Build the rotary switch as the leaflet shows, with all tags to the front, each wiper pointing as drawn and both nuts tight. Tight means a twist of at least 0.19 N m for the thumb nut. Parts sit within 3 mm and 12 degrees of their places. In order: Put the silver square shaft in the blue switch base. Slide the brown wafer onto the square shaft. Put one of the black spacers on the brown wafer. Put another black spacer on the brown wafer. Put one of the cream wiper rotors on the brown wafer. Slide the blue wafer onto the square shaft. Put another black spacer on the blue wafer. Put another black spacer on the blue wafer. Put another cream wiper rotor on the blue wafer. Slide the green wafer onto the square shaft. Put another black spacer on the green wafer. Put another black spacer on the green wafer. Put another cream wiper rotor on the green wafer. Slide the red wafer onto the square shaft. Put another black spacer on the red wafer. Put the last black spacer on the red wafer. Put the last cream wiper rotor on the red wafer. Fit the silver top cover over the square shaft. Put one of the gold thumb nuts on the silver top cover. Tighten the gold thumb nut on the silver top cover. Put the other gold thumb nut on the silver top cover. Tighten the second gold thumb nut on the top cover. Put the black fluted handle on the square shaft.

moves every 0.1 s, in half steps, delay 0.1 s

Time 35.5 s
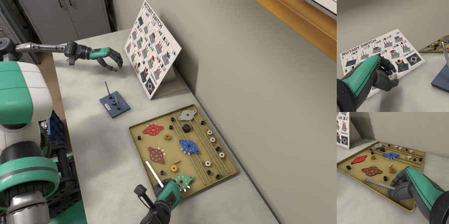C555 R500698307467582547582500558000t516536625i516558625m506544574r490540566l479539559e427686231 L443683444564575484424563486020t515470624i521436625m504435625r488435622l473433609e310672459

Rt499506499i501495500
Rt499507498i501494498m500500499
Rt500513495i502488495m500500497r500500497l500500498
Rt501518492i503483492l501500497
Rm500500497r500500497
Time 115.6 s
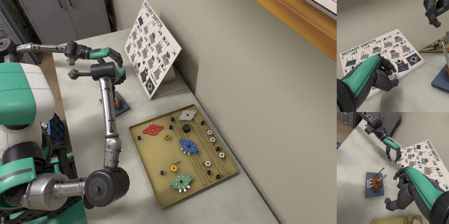C555 R452662390500600500491500600043t515507619i515586620m506544574r490540566l479539560e464651292 L443683444564575484424563486020t515470624i521436625m504435625r488435622l473433609e310673459

hold
hold
hold
R501502499
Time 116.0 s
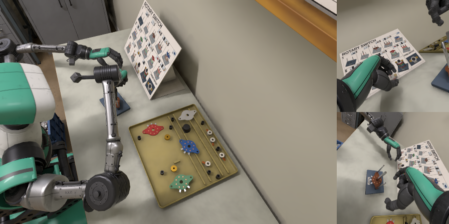C555 R453662388500600500489500599043t515507619i515586620m506544574r490540566l479539560e464652290 L443683444564575484423563486020t515470624i521436625m504435625r488435622l473433609e310673459

R512510487497496497500e497496486
R532526470494490497500e496496469
R551544446493484496500e495502448
R565562426491478497500e490510430 Le501498499
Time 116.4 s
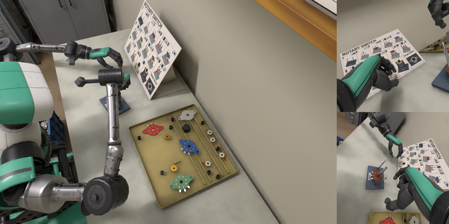C555 R457665384502600497485503599043t515507619i515586620m506544574r490540566l479539560e464651287 L443683444565575484424563486020t515470624i521436625m504435625r488435622l473433609e310672459

R570570412494474500500e485514420 Le501500499
R567570406500472503500e480516417 Le501500499
R554566408504474504500e476518424
R539554421506480506500e476518435
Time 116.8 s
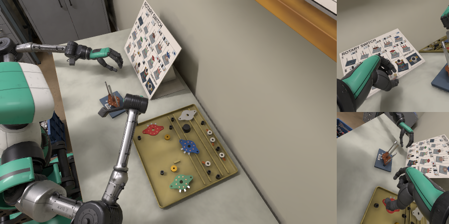C555 R471680366502600496467505594043t515507619i515586620m506544574r490540566l479539560e461654271 L443683444564575484423563486020t515470624i521436625m504435625r488435622l473433609e310672459

R526540444507486504500e482514455
R515522470e490508476
R505506489501496501500
hold
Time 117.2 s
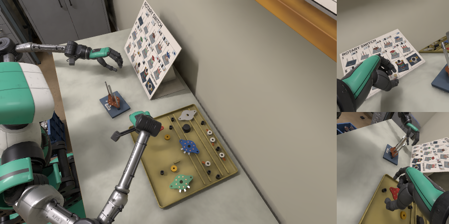C555 R476687356500600500459500591043t515507619i515586620m506544574r490540566l479539560e457657261 L443683444564575484424563486020t515470624i521436625m504435625r488435622l473433609e310672459

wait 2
Ri500501500
Rt500497502i499504502
Rt502492504i499511504
Rt501486505i500514505
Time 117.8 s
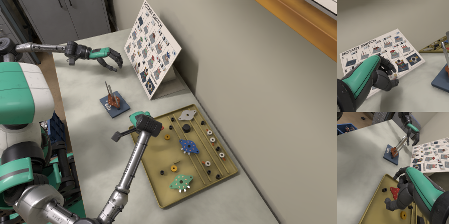C555 R476687356500600500458500591046t515506620i515589621m506544574r490540566l479539560e457658261 L443683444564575484423563486020t515470624i521436625m504435625r488435622l473433609e310672459

Rt500484503i501511503
Ri501508500
hold
hold
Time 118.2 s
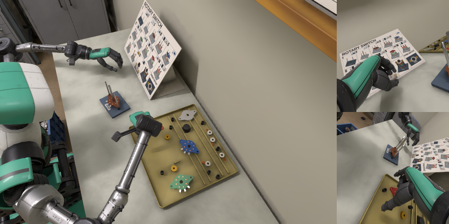C555 R476687356500600500458500591069t516489623i515603625m506544574r490540566l479539560e457658261 L443683444564575484423563486020t515470624i521436625m504435625r488435622l473433609e310672459

R499500499
hold
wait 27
R500504500t500508501i500496501
R499508499t500514501i500491501
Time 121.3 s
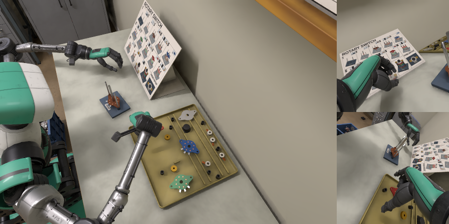C555 R476687356500600500458500591071t515488623i515604624m506544574r490540566l479539560e457658261 L443683444564575484423563486020t515470624i521436625m504435625r488435622l473433609e310672459

R499512499t500516501i500488501
R499512499t500513500i500493499
R499516499t500513500
R499518499t499514500i499495499
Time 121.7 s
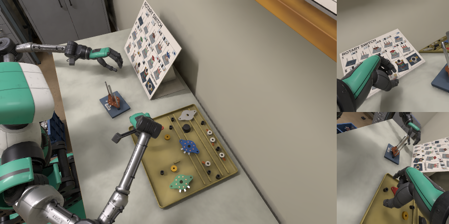C555 R476689356500600500458500591048t516504624i515590627m506544574r490540566l479539560e457658260 L443683444564575484423563486020t515470624i521436625m504435625r488435622l473433609e310672459

R500520500t499513500i499489500
R500520500t500511500i500488500
R499520499t500509500i500489500
R499520499t500507500i500488500
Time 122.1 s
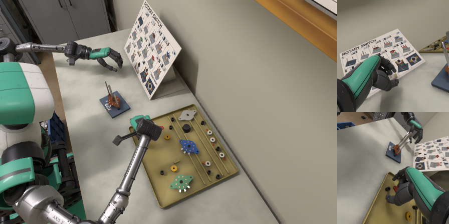C555 R476693356500600500458500591028t515519624i515581626m506544574r490540566l479539560e457660260 L443683444564575484423563486020t515470624i521436625m504435625r488435622l473433609e310672459

R500516500t500498500i500497500
R500512500t501504499i501492499m500500499r500500498l500500499
R500506500t500502500i500496500m500500501r499500500l500499500
Rt500502500i500496500
